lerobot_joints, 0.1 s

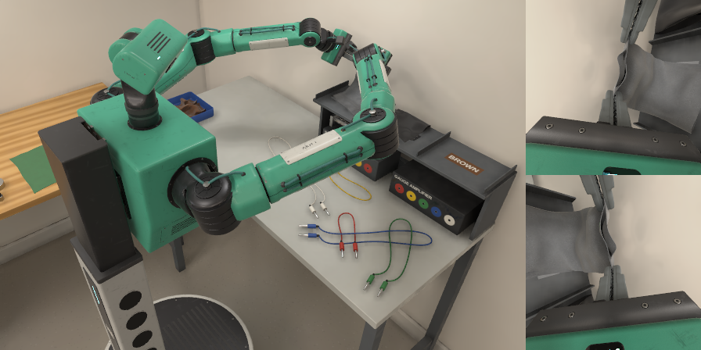R joints 105 21 -100 68 73 -43 -37, 877 -68 1185, 77 28 -57, 60 -2 80, 2. L joints 97 21 -85 66 72 -43 -49, 878 38 1194, 74 -42 -52, -58 -1 -82, 2. Torso joints 641. Base. Camera -311 -880 1891, 49 59 -64, 77 -64 0
{"right_j1.pos": 105.1, "right_j2.pos": 21.3, "right_j3.pos": -100.3, "right_j4.pos": 68.1, "right_j5.pos": 72.8, "right_j6.pos": -43.1, "right_j7.pos": -37.4, "right_grip.pos": 2, "left_j1.pos": 96.6, "left_j2.pos": 20.7, "left_j3.pos": -85.1, "left_j4.pos": 66.1, "left_j5.pos": 71.7, "left_j6.pos": -43.4, "left_j7.pos": -48.9, "left_grip.pos": 2, "t1.pos": 641.2, "forward.pos": 0.0, "left.pos": 0.0, "turn_left.pos": 0.0}

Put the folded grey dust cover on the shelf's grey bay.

{"right_j1.pos": 104.9, "right_j2.pos": 21.0, "right_j3.pos": -100.5, "right_j4.pos": 68.0, "right_j5.pos": 72.1, "right_j6.pos": -43.2, "right_j7.pos": -36.5, "right_grip.pos": 0, "left_j1.pos": 96.3, "left_j2.pos": 20.6, "left_j3.pos": -84.9, "left_j4.pos": 65.4, "left_j5.pos": 72.6, "left_j6.pos": -43.0, "left_j7.pos": -50.5, "left_grip.pos": 0, "t1.pos": 641.1, "forward.pos": 0.0, "left.pos": 0.0, "turn_left.pos": 0.0}
